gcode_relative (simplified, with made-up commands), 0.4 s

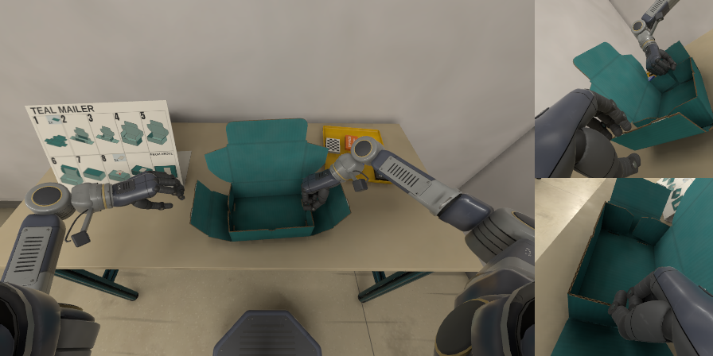R 445 -135 906, -27 4 -96, 15 99 -1, 0, tips 35 65 102, 21 42 64, 5 41 64, -10 38 59, -22 38 55. L 417 254 994, 24 -48 -84, -35 77 -54, 31, tips 15 -24 124, 21 -69 125, 4 -70 125, -12 -70 122, -27 -72 110. Base. Head 0 52. Camera 105 1 1492, 62 0 -79, 0 -100 0

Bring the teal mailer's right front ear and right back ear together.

T1 M100 (little) 0.3 0.9 -0.5
T2 G91 G1 X-1.0 Y3.7 Z-0.7 A-0.9 B0.0 C0.2 S30.5
